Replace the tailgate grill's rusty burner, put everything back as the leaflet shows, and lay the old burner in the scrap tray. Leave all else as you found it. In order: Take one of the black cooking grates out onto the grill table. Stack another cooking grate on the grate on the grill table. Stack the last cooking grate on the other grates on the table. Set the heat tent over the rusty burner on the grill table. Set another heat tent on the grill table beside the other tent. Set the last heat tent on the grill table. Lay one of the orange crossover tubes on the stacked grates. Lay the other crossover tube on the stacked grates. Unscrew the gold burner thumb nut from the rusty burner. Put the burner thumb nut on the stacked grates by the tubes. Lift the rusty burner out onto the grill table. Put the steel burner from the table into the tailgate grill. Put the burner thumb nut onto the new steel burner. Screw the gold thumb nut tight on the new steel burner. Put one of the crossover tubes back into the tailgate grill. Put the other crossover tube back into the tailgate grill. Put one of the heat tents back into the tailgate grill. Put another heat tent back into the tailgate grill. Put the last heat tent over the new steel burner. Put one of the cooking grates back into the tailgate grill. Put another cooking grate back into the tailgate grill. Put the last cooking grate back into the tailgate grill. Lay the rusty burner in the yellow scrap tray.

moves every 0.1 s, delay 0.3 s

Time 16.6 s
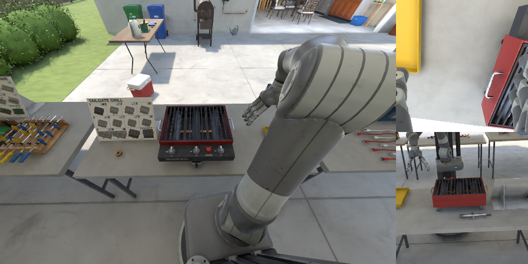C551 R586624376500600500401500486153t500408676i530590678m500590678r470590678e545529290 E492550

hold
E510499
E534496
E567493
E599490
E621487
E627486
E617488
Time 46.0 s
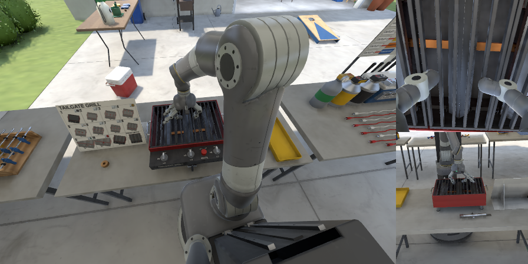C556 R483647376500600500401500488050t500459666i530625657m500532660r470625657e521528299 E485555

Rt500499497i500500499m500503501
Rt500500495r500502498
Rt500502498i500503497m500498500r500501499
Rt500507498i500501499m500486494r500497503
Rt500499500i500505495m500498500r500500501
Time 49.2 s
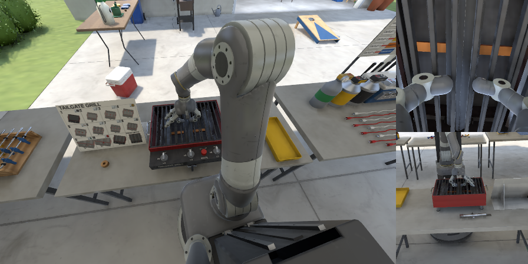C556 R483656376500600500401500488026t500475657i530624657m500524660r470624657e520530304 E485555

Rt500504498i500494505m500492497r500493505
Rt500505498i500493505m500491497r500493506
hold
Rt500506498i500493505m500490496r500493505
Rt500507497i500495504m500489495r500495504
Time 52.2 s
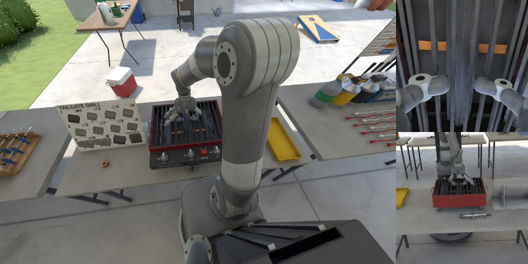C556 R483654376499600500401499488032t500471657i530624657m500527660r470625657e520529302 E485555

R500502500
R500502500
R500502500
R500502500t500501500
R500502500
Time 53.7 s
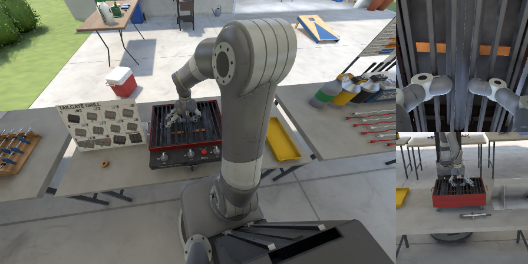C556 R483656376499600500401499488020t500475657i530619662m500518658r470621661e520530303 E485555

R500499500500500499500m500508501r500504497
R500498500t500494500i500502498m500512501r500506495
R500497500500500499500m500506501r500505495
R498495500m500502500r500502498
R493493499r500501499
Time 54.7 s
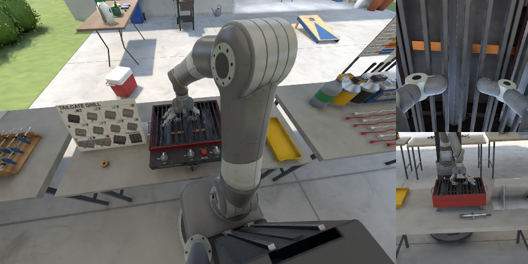C556 R480652375500600500401500488040t500467658i530625657m500531660r470623659e519529302 E485555

R455500494
R456499494
R456499494
R466501495
R485504497
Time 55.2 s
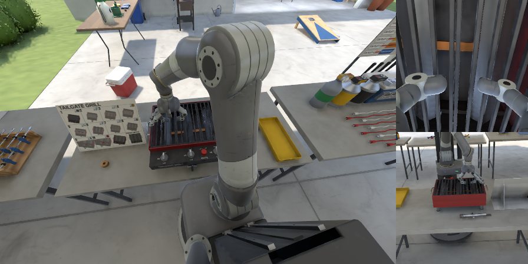C556 R458651373500600500401500488040t500467658i530625657m500531660r470622659e512532306 E485555

R498506500
R501506501
R501505500
hold
hold
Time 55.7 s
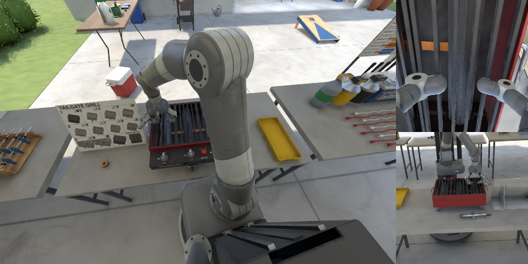C556 R449653372500600500401500488040t500467658i530625657m500531660r470622659e508534309 E485555

hold
R499502500
R499503500m500499500
R499503500
R500503499t500501500r500502498
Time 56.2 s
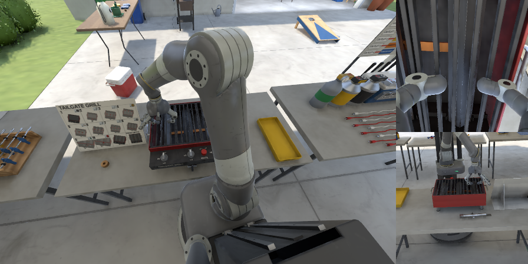C556 R449654372500600500401500488040t500467658i530625657m500531660r470622659e508534310 E485555

R500503499r500504497
R499503499t500504500m500496500r500503498
R499503500t500505498i500498502m500492497r500501499
Rt500503500i500500499m500497500r500501499
Rt500505498i500498502m500492497r500498501
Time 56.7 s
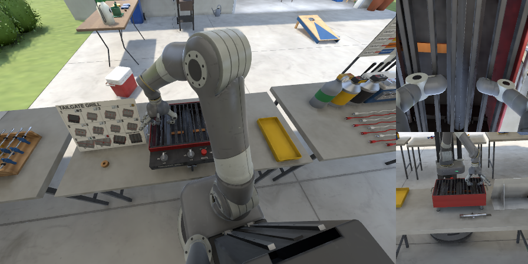C556 R449656371500600500401500488038t500468658i530625657m500529660r470624658e507535310 E485555

Rt500507498i500494505m500489496r500496504
Rt500511495i500492506m500483492r500493506
R500500501t500509497i500492506m500487495r500490507
R500501501t500507498i500492506m500490496r500491507
Rt500506498i500492505m500491497r500492506
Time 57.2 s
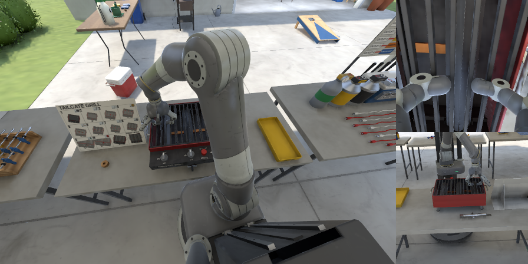C556 R449656371500600500401500488026t500473657i530619662m500523658r470619662e507535311 E485555

R500502500t500504499i500492505m500493498r500492505
Rt500503499i500492505m500496499r500497502
Rt500502499i500492505m500497499
Rt500501500i500493504m500498500r500501499
Ri500498501m500499500r500503498
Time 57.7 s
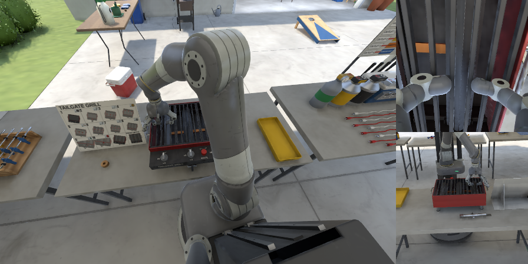C556 R448656371500600500401500488026t500474657i530607669m500522659r470606672e507535311 E485555

Rt500501500i500505497m500501500r500505496
Rt500499500i500510495
R500502500i500511494r500506496
Rt500500501i500516489m500501501r500513489
Rt500500501i500513489m500496501r500512490
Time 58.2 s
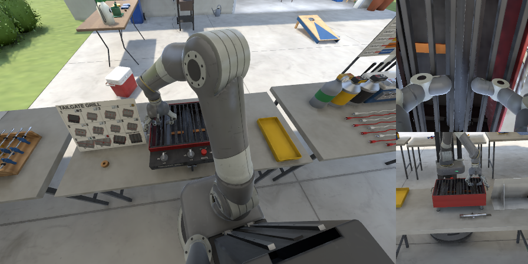C556 R449656371500600500401500488026t500474657i530607670m500523659r470611668e507535311 E485555

R500501500r500508493
Rm500499501
Rt500504499i500500501m500496498r500504497
Rt500505499i500497503m500495498r500501499
Ri500495504r500499501
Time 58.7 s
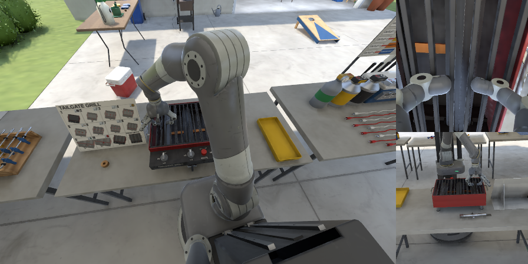C556 R448656371500600500401500488026t500473658i530624658m500522660r470621660e507535311 E485555

Ri500497502m500495498
Rt500505498m500494497r500498502
Ri500503497m500493497
hold
Rt500506497i500504497m500491496r500498501
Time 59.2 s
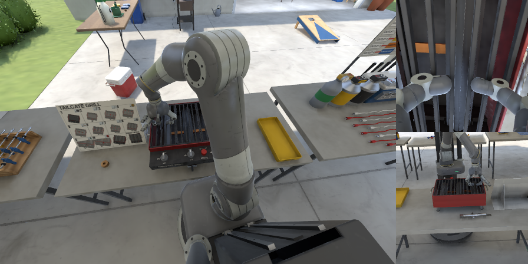C556 R448656371500600500401500488025t500474658i530616665m500522660r470621660e507535311 E485555

hold
hold
R500501500t500508497i500501499m500489495r500495504
R500500499
Rt500509496m500488494r500494504
R500499500i500498501m500487494
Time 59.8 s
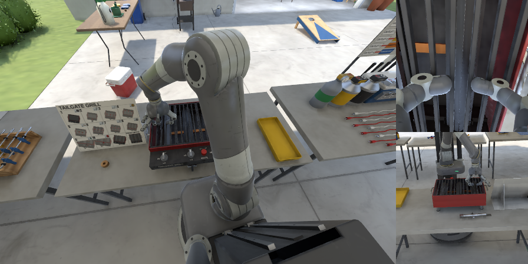C556 R448656371500600500401500488025t500474658i530618663m500522660r470618662e507535311 E485555

Ri500497502m500486493r500498501
R500498500t500510496i500496503m500485493r500499501
R500497500t500510495i500495503r500499501
Rt500512495i500495503m500483492r500498502
R500497500t500512494m500482491r500498501
R500496500t500513493i500498502m500481490r500498501
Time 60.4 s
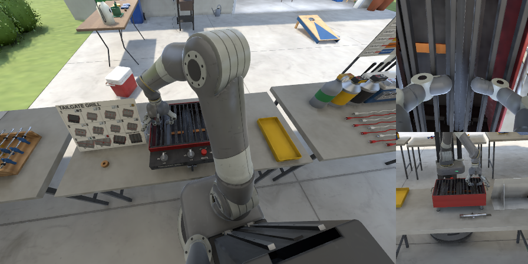C556 R449656371500600500401500488025t500474658i530613666m500522661r470612667e507535310 E485555

hold
Rt500515492i500498502m500479488r500498501
hold
Rt500516491i500500499m500477487r500498501
hold
R500496500i500499500m500476486r500498501
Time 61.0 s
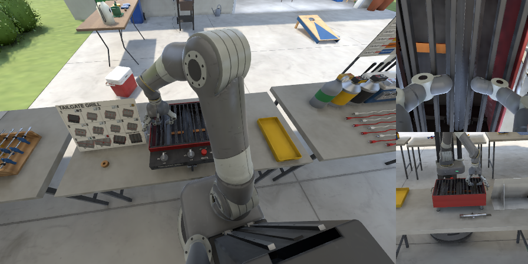C556 R449656371500600500401500488024t500475659i530609669m500522661r470608669e507535310 E485555

R500495500t500517490i500497502m500475485r500498501
R501494500
R501494499i500496502m500474484r500498502
R501494499t500518489m500473483r500498502
hold
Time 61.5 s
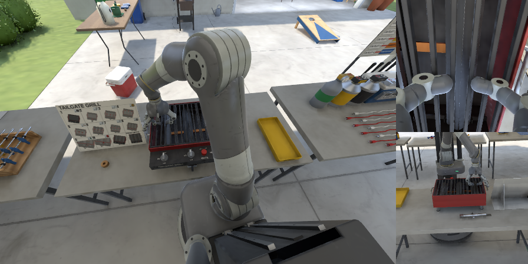C556 R449655371500600500401500488024t500475660i530606670m500523662r470606670e508535310 E485555

R500494500t500519488i500498501m500472482r500497501
R500489500
R500488499m500470481r500498501
R501490499t500520487i500498501m500470480r500499501
R501491500
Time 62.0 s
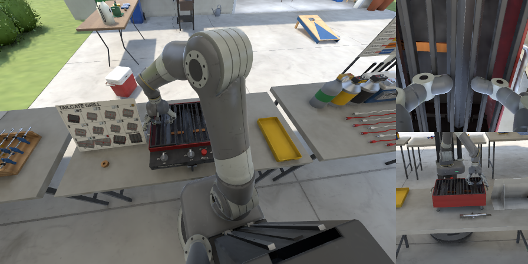C556 R449653371500600499401500488024t500475660i530603672m500523662r470602673e508534309 E485555

R501491500t500521487i500498502m500468479r500498501
hold
Rt500522486i500497502m500467478r500497501
hold
Rt500523485m500466477r500498501
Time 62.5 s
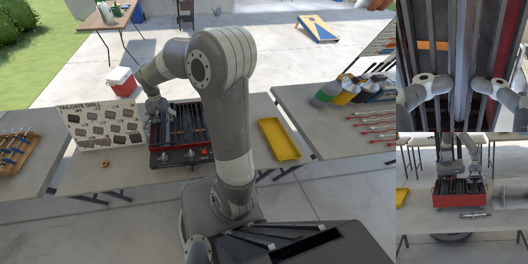C556 R449650371500600500401500488024t500475660i530601673m500522662r470600674e509533308 E485555

R500496499
R500493499t500523484i500498501m500465475r500498501
R500489499
R500488498t500524484i500497501m500464474r500498501
R501489497
R501492492500499500500
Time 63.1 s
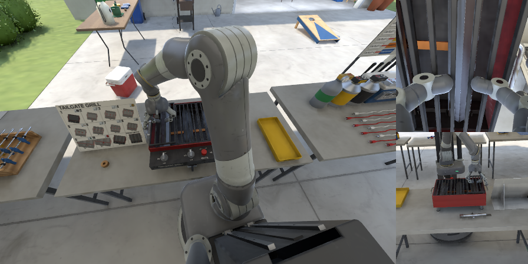C556 R449649371500600500401500488024t500475660i530598675m500523662r470597675e509533307 E485555

R502494488500497500500
R501494485500496500500
R501494485500496500500
R499495481500494500500
R497496476500491500500
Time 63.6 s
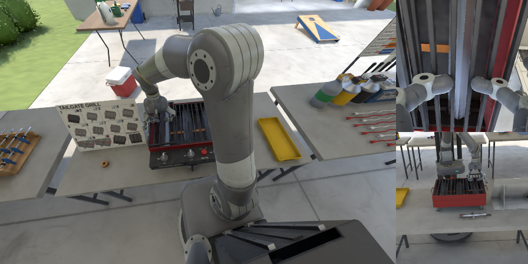C556 R449646367500600499401500485024t500476660i530595676m500523662r470596676e511531303 E485555

R495496474500489500500
R495496473500489500500
R496497474500490500500
R496497474500490500500
R495496474500490500500
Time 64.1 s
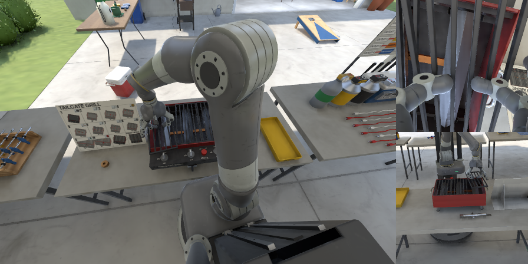C556 R447645355500600499405500469024t500476660i530595676m500523662r470596676e513528296 E485555

R495496474500489500500
R490497476500488500500
R485498480500487500500
R481498482499486500500
R481497482499487500500
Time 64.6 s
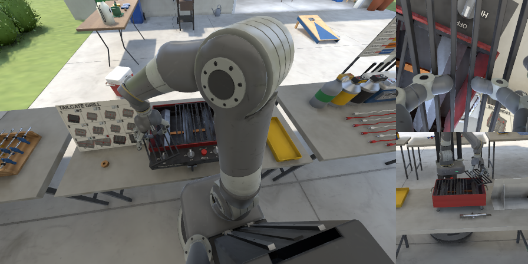C556 R444645341500600500413500450024t500476660i530595676m500523662r470596676e514526290 E485555

R482496482500487500500
R482496482500486500500
R481497482500486500500
R481496482500487501500
R482496483500487501500
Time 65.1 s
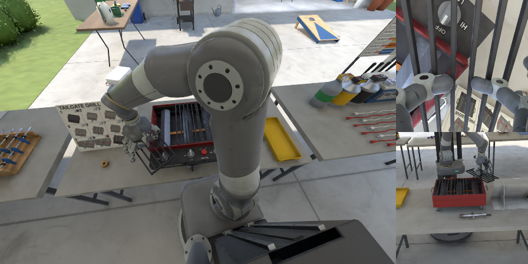C556 R434645330501600500429500429024t500476660i530595676m500523662r470596676e510527291 E485555

R483496482500486501500
R482497482500486500500
R481496481500486500500
R482496482500487501500
R481496483500487501500
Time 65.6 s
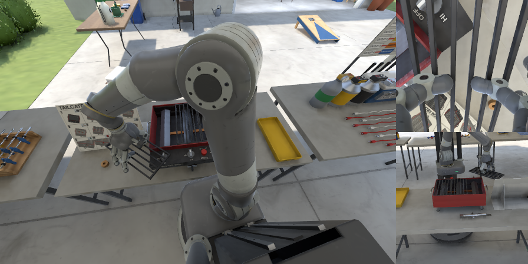C556 R423645321500600499451500413024t500476660i530595676m500523662r470596676e505529293 E485555

R480499485500486500500
R477502487500486500500
R476503488500486501500
R477502488500486501500
R477501489500487501500
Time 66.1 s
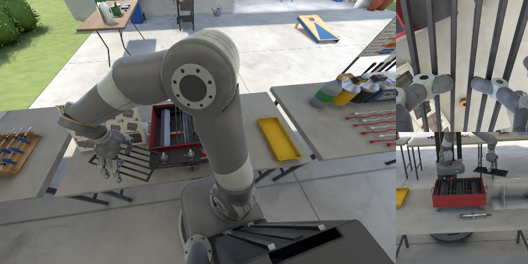C556 R412646311501600500476500403024t500476660i530595676m500523662r470596676e498532297 E485555

R477501489500487501500
R477501488500486500500
R479502488500487500500
R487510493500492501500
R496519498
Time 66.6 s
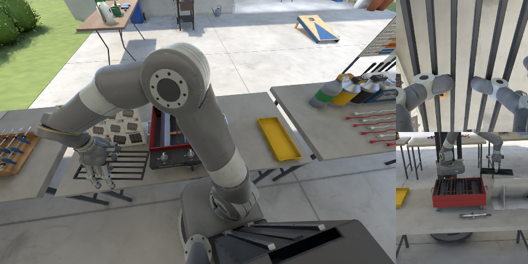C556 R399648305501600500502500400024t500476660i530595676m500523662r470596676e487539302 E485555

R500522500
R500521500
R500521500
R500521500
R500522500
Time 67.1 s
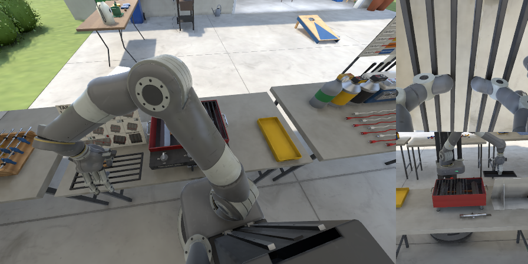C556 R393659302501600500512500401024t500476660i530595676m500523662r470596676e481544305 E485555

R500522499
R500521498
R500519499
R500510500
hold
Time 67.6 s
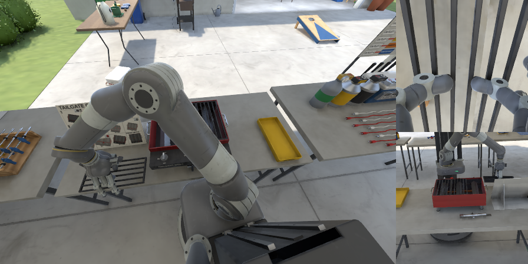C556 R393673302500600500512500401024t500476660i530595676m500523662r470596676e475549308 E485555

hold
hold
hold
hold
hold
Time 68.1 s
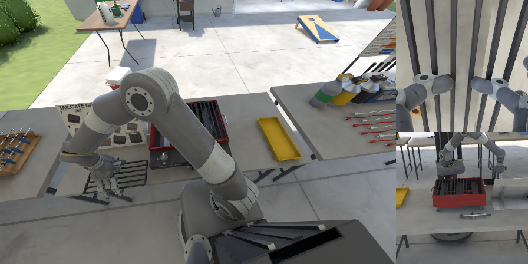C556 R393678302500600500512500401024t500476660i530595676m500523662r470596676e473551308 E485555

R501495500
hold
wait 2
R500505501
R500514501
R500518501
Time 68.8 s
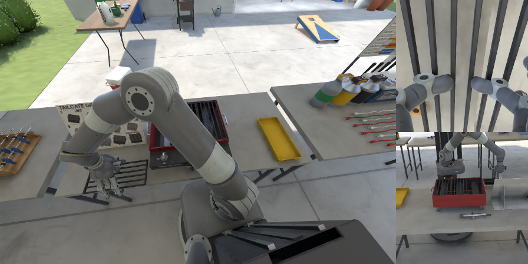C556 R393677302500600500512500401024t500476660i530595676m500523662r470596676e474550308 E485555

R501517501
R501516502
R501515502
R501509501
R501503500
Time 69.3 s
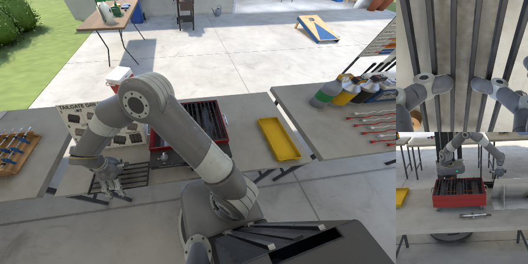C556 R393688303500600500512500401024t500476660i530595676m500523662r470596676e469556310 E485555

R501500500
R500500500
R500500500
R500500500
hold
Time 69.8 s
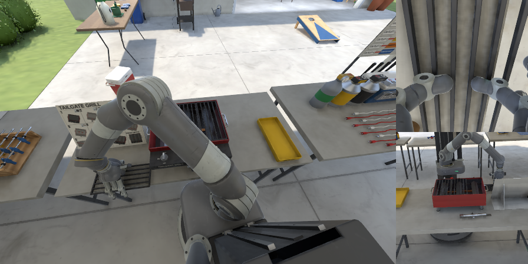C556 R393692303500600500512500401024t500476660i530595676m500523662r470596676e468558311 E485555

hold
R500502500t500513492m500480489r500499500
R500500500t500501500m500499500r500499500
Rt500498500m500501500r500501500
R500499500t500499500r500501500
R501496500t500498500m500503500
R501492499t500496499i500510495m500504499r500509495
R501491500t500493499i500517491m500507499r500517490
R500492500i500517490m500505498r500519488
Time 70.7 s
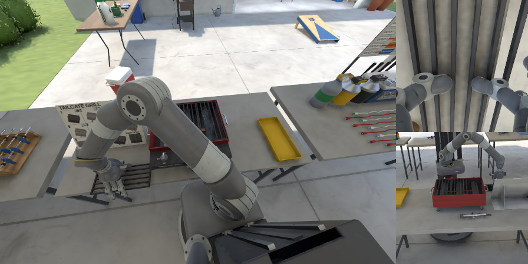C556 R393692303500600500512500401026t500474660i530595676m500524662r470596676e468558311 E485555

R500495500t500496499i500516489r500516489
Ri500514489r500512491
Rt500500499r500508494
Ri500507495r500506496
Rr500504497
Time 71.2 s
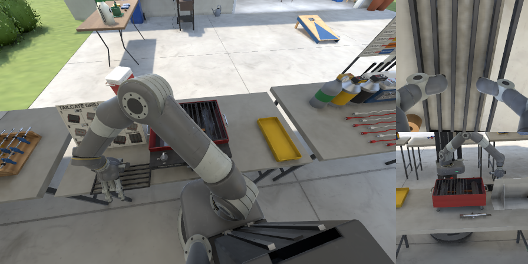C556 R393688303500600500512500401038t500468658i530617663m500530660r470618662e469556311 E485555

hold
R502489501500501500500t500499500
R504468502500504500500
R506454502500505500500m500501500
R507452503500505499500
R511457507500508499500
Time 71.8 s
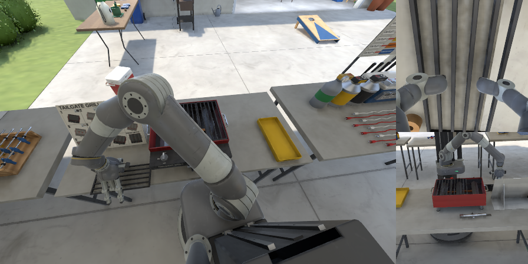C556 R393685304500600500511500401039t500468658i530624657m500530660r470624657e473552309 E485555

R521463513500512499500
R529467517500514499500
R530468519500515500500
R529468518499515499500
R530467518499515499500
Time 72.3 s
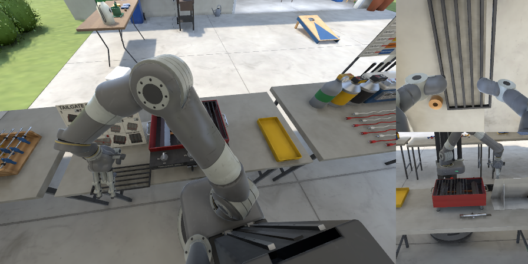C556 R401661308500600501494500400040t500468658i530624657m500531660r470624657e488539304 E485555

R530474519500516499500
R527487520500516499500
R524497521500516499500
R523498521500516499500
R524497520500516499500
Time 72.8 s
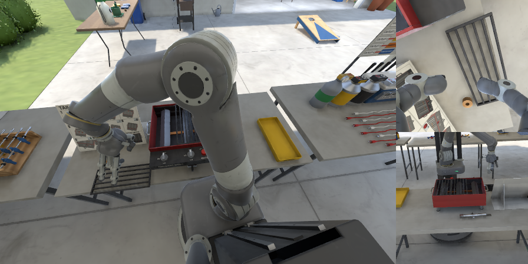C556 R417645318499600500465500406040t500468658i530624657m500531660r470624657e503530296 E485555

R524498520500516499500
R523500522500516500500
R522499521500516500500
R523498521500516499500
R523498521500516499500
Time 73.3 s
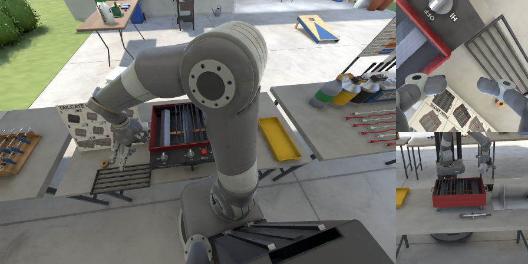C556 R431644330500600500438500422040t500468658i530624657m500531660r470624657e510528292 E485555

R524498521500516500500
R524498521500516500500
R524499521500516500500
R524500521500516499500
R524499521500516499500
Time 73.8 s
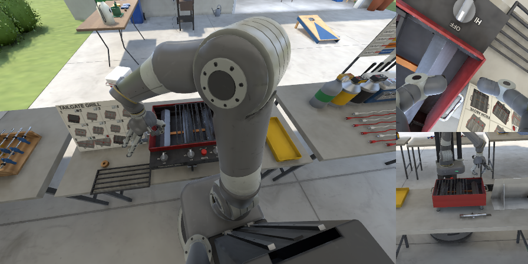C556 R444643341500600499416500445040t500468658i530624657m500531660r470624657e514526290 E485555

R523498521501516500500
R523498521501516500500
R524498521500516500500
R518498516500512500500
R508499507
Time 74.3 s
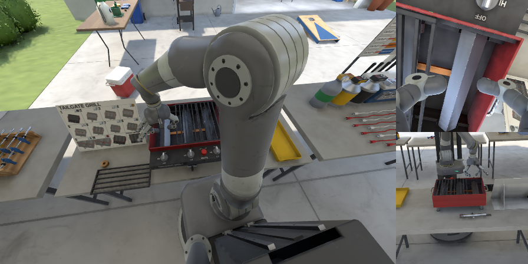C556 R457643353500600500403500474040t500468658i530624657m500531660r470624657e517526290 E485555

R501499500500501499500
hold
R500500500
R507503506
R519508517
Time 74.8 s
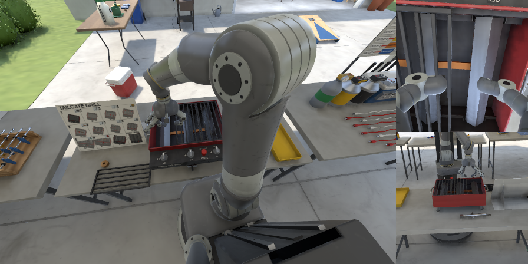C556 R463642358500600499401500488040t500468658i530624657m500531660r470624657e518526291 E485555

R528512525
R530513526
R530512526
R531512527
R525511521
